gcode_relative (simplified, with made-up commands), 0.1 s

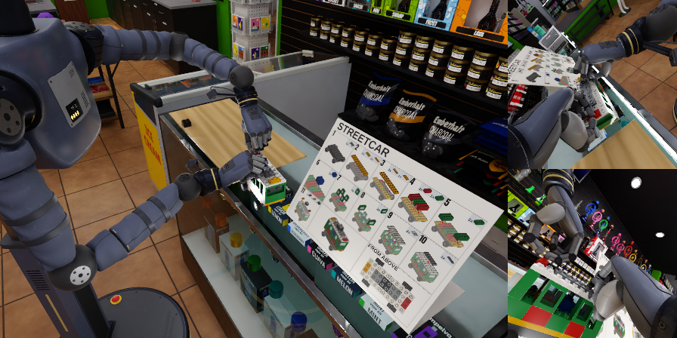R 565 34 114, 84 23 -49, 47 13 87, 0, tips 21 44 80, 17 50 125, 6 43 74, -10 40 66, -22 39 60. L 529 140 110, 0 -1 -100, -40 92 -1, 0, tips 18 -37 106, 19 -55 107, 6 -43 74, -10 -41 66, -21 -39 60. Base. Camera 511 -748 674, 2 82 -58, 100 -3 0

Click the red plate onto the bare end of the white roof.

T1 M100 (index) -0.2 -0.9 -0.7
T2 G91 G1 X-0.3 Y-0.1 Z-1.7
